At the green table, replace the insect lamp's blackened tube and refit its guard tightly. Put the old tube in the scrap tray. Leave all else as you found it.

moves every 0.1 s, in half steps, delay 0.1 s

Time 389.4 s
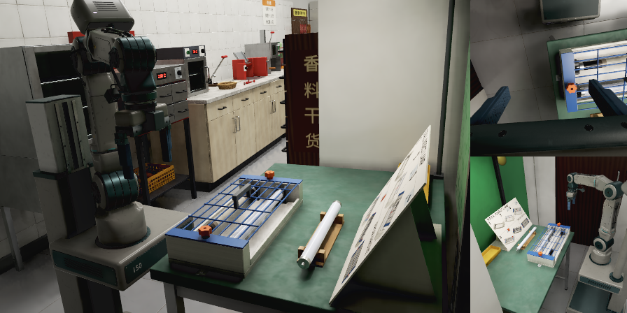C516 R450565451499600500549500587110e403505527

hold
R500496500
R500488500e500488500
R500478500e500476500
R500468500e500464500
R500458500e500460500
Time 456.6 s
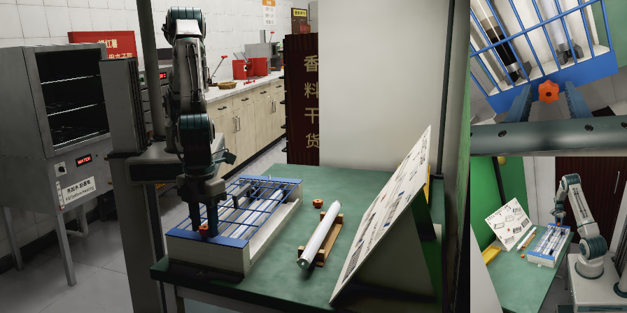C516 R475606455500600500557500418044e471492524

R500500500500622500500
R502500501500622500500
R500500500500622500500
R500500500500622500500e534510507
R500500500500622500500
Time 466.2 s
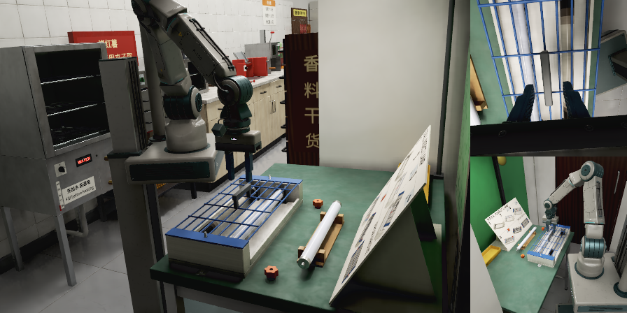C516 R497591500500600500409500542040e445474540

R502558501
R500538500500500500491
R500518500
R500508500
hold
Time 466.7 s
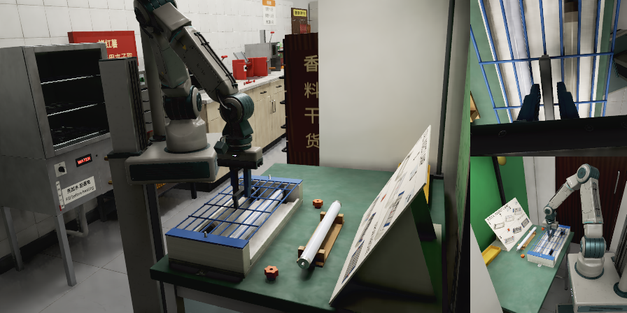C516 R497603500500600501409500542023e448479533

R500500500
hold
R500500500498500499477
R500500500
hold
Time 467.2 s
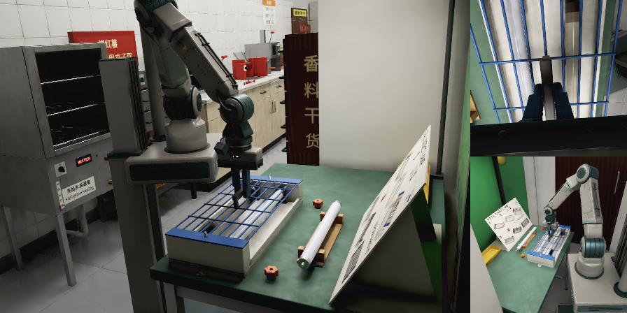C516 R497603500500600500409500542014e448479533

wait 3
R500486500
R501474503500502500500
R506458507500506500500
R514448514500514500500
R536452533501526498500
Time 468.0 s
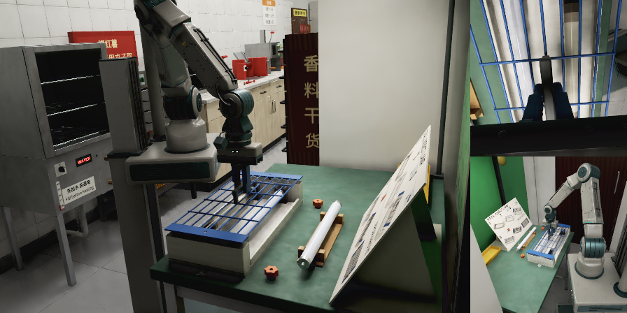C516 R498597500500600500411500545014e448475538

R556466549500534500500
R567482560500536500500
R570492563500536500500
R567496565500536500500
R568496563501538498500
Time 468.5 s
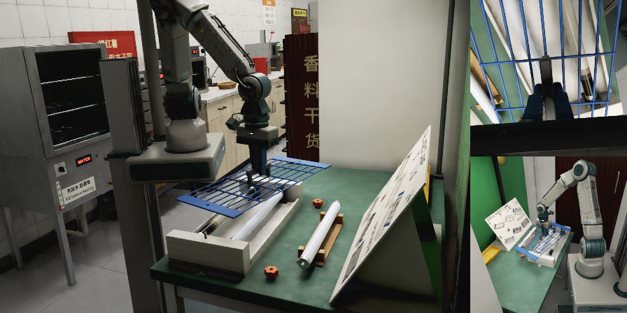C516 R513591514500600500430500571014e460470546

R567496565499538497500
R567498566500536500500
R566498568500536500500
R564498568501536498500e545502517
R561496569501536498500e541502520
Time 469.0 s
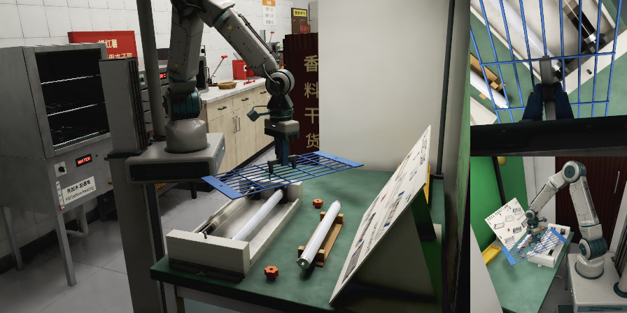C516 R529592530499600500456500590014e471469551

R560498572501536498500
R559500574501536498500
R555498575501536498500
R552498576500536500500
R551500578500538500500
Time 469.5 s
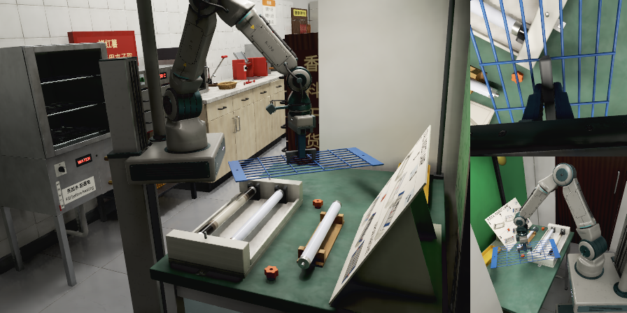C516 R546592550500600500494500600014e486470560

R551500580501536498500
R549500579501536498500
R549500579501536498500
R549506579500536500500
R544528570500530500500
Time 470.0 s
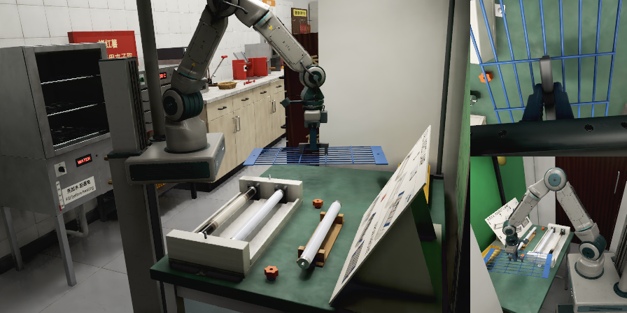C516 R558593569500600500526500597014e495472568

R534556556501520498500
R520584531501510498500
R508596512e564554495
R500586500e555552491
R499566497e541540494
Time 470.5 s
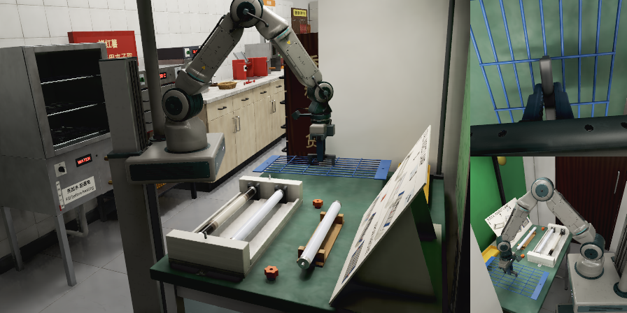C516 R565613581500600500542500591014e514484573

R498540499e526526499
R499522502e513516499
R500508500
hold
hold
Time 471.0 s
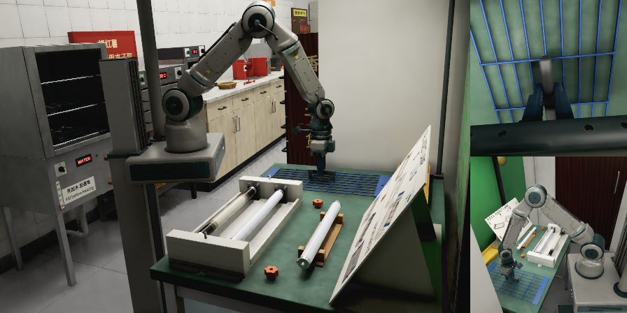C516 R565621581499600501542500591014e517488572

R500498500499500497500
hold
hold
R500498500498502499530
hold
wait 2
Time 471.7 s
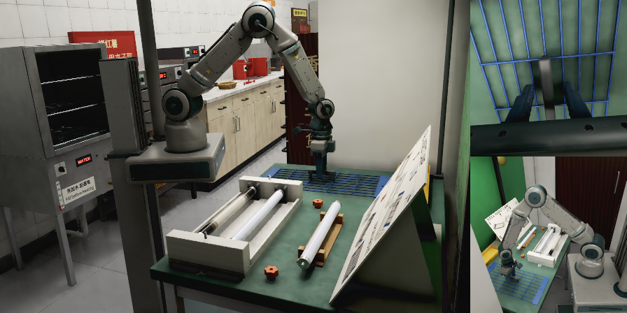C516 R565621581500600500542500591044e517488572

hold
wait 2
R496454499500492500500
R493408495500482500503
R477392481500472500500
R461408463500464500500
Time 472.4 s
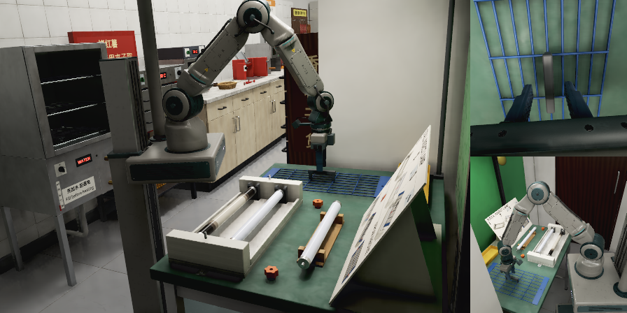C516 R565612581500600500537500593047e512482572

R444432444501460503500
R430456432501460503500
R422478425499460502500
R421492422500460500500
R420500420499460502500e436486460
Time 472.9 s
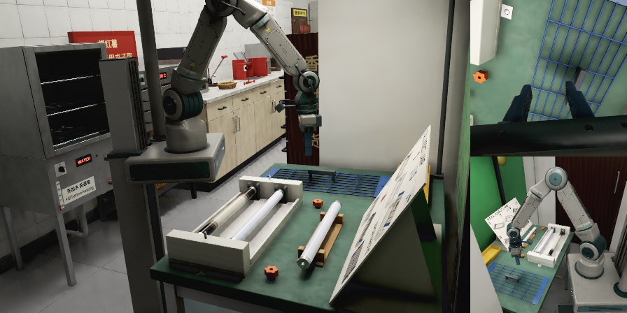C516 R548595564500600500499500600047e487469563

R420502420499460502500
R420500420499460502500
R419500422499460502500
R419500422499460502500
R419500422500460500500
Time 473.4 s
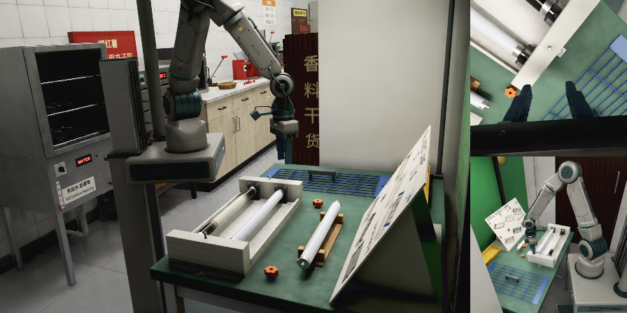C516 R527595543500600500463500593047e471467555

R419500422502460501500
R419500422499460502500
R421500422499460502500e434508470
R421502422499460502500
R419504422500460500500
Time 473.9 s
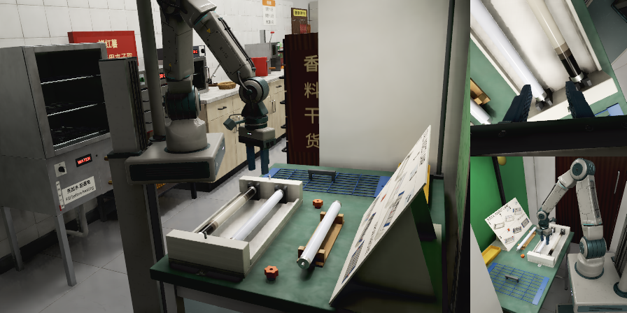C516 R505595523500600500432500574047e454468548

R421510422500460500500
R428532431499460502500
R442552444499462502500
R468550466500472500500
R488532487500484500500
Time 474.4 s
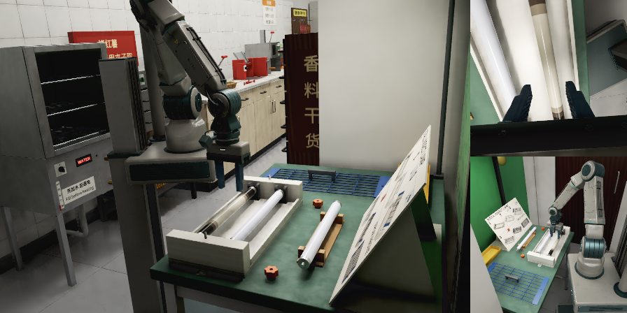C516 R487603505500600501411500546047e442476537

hold
R501504503
R502500501
hold
hold
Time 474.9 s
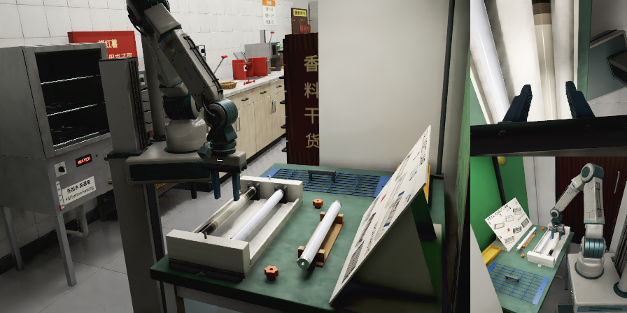C516 R487606504500600500409500542047e442477535

hold
R500528500500500500497
R499556502
R500556500501500498500
R500538500499500497490
R500518500
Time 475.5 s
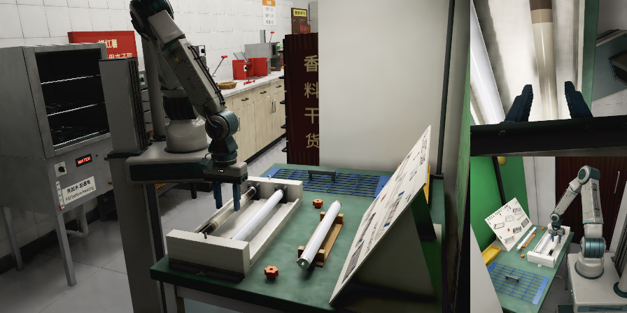C516 R487614505501600501409500542044e445482530

R500508500
hold
hold
R500498500500500500487
hold
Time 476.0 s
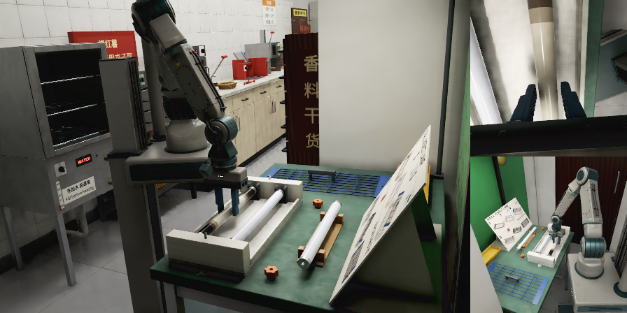C516 R487617504502600500409501542025e446483529

hold
hold
R499500502499500502494
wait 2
R499492502
R499480502
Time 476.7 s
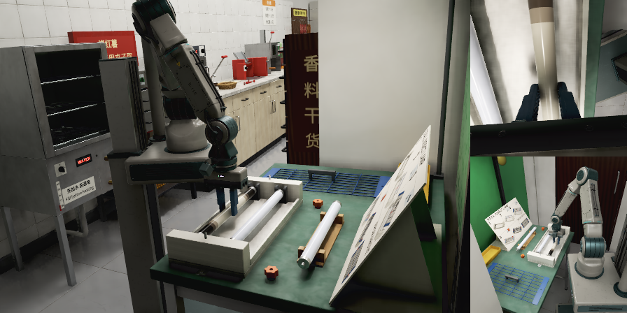C516 R487617505501600500409501542025e447483529

R499458502500500500500
R503440503
R520426510e480466541
R544424524
R569446537501500498500
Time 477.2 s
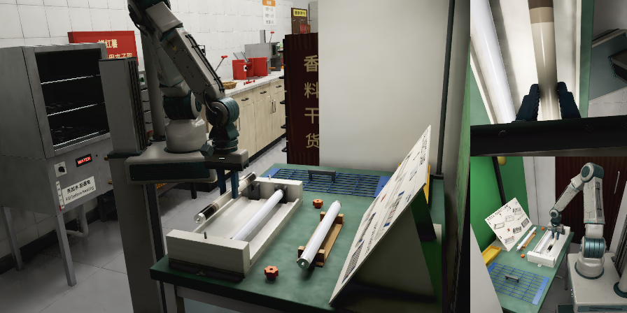C516 R491601507501600500409501542025e443474539

R590474545
R598492551
R600498552499500497500
R599500553
R598500551499498497500
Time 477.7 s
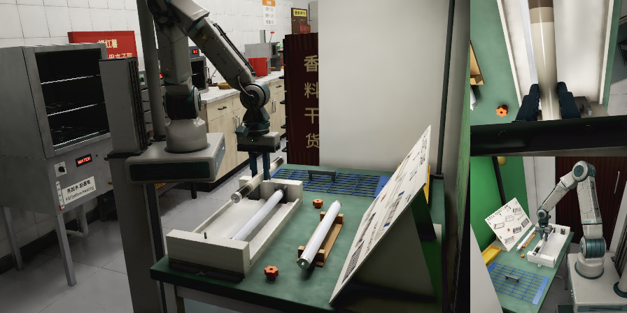C516 R516597520502600499409502542025e459473541

R600500552
R600498552
R600498552499500497500
R598498551e564522501
R598498551499500497500
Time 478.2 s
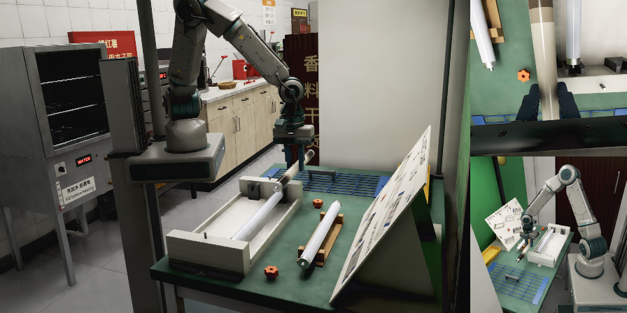C516 R542597533503600499409503542025e477477541

R598500553
R599500553499498497500
R600500552
R598498551
R599498549499500497500
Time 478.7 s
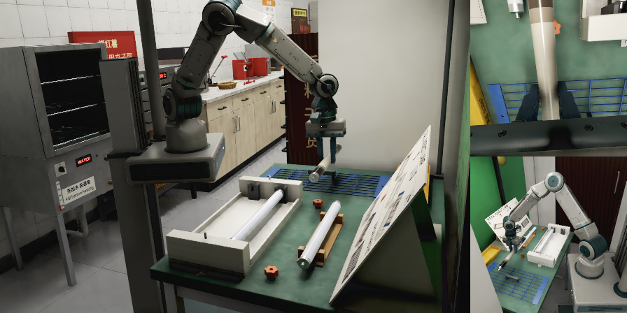C516 R568598547504600498409504541025e496485544

R602500546
R604502540
R607504528499500497500e570558514
R609506516
R609510501500498496500
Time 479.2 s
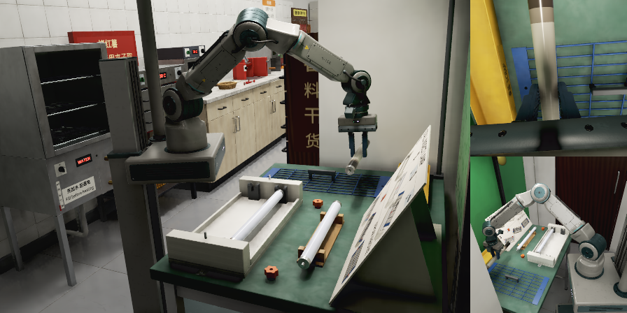C516 R596599555505600497409506541025e515499549

R609512489
R607516473
R602524464499500497500
R586544465
R567558472
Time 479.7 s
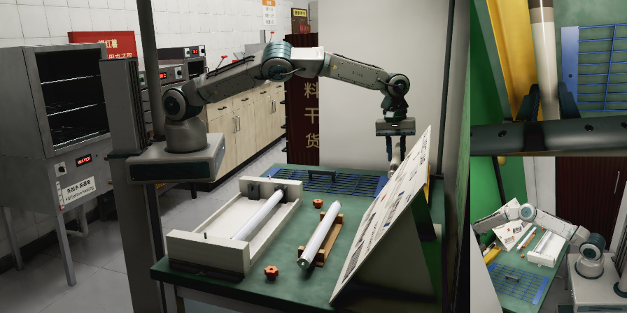C516 R622605549506600498409506541025e533526557

R537544482
R514518492499500497500
hold
R499498497
R501506498
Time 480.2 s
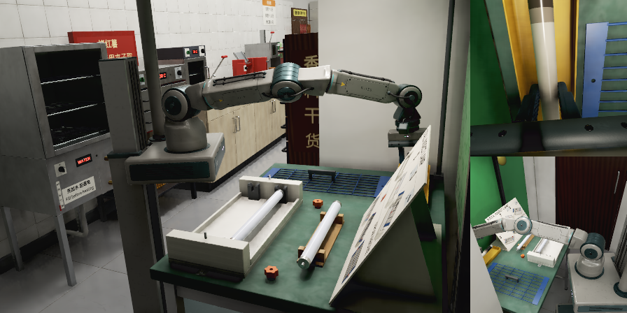C516 R627611547507600497409508541025e537536561

R498538499500504500500
R498566499500506500500
R500562500
R502538501
R500518500
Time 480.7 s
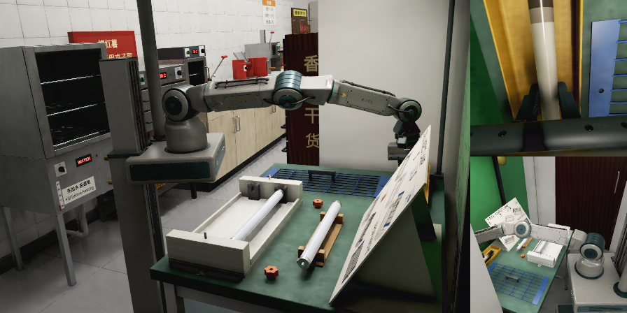C516 R627623547507600497410507543025e538543561

R498514499
R501508498
hold
hold
hold
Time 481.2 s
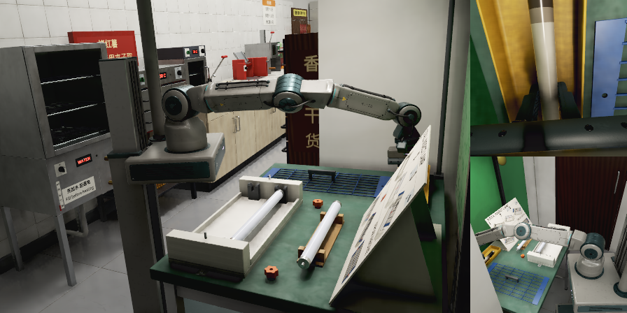C516 R627625547507600497410508543025e538544562

R498498499500500500514
R500498500500500500513
R500498500
hold
hold
hold
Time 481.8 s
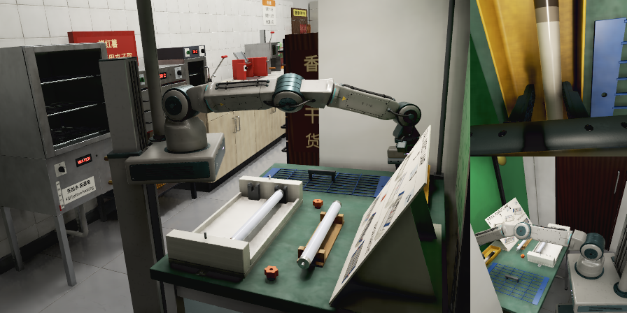C516 R627625547507600497410508543038e538544561

hold
hold
R496454500
R489412500
R472392496e472406466
R452410490501500503500
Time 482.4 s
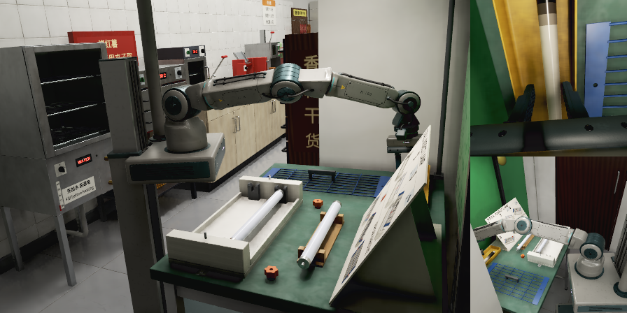C516 R624610547507600497410508543038e535531558

R428436481
R406460477501500503500
R393482472503500503500
R391494471502500505500
R393500467
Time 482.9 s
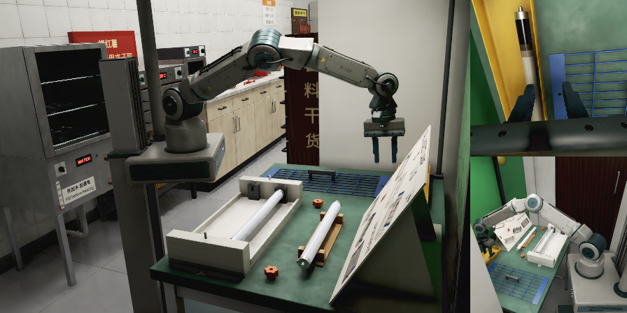C516 R604600541506600498410506543038e520510547

R396500464e427448461
R400500455501500503500
R403498445503498503518
R410498438503498503500
R418498430502500505500
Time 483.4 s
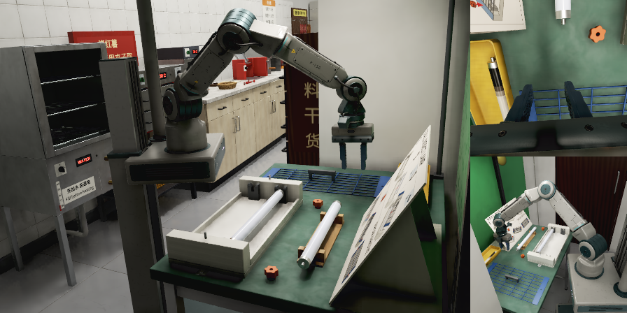C516 R575600528504600499409504542056e498495536

R428496419
R438496412
R444494406501498503500
R452494402e459518461
R455498401501500503500
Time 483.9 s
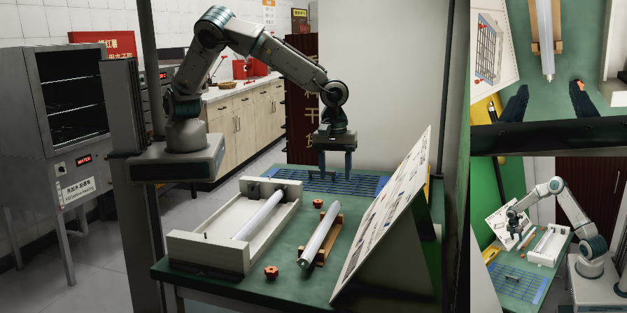C516 R559598505501600500409501541056e485495527

R459506407501500503500
R472512440
R488518476499500502500
hold
R502504501
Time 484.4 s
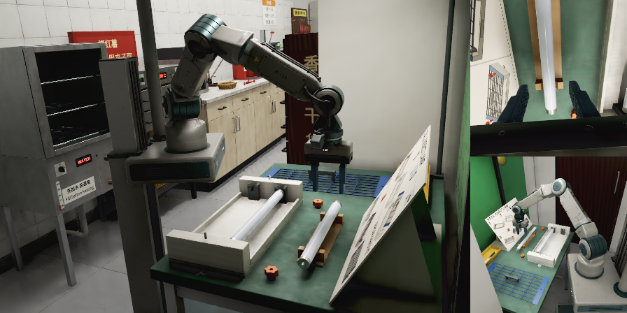C516 R552601492500600500409500542056e481500522

hold
hold
R486518471500500500490
R472538440
R464554426501502498500
R471558437
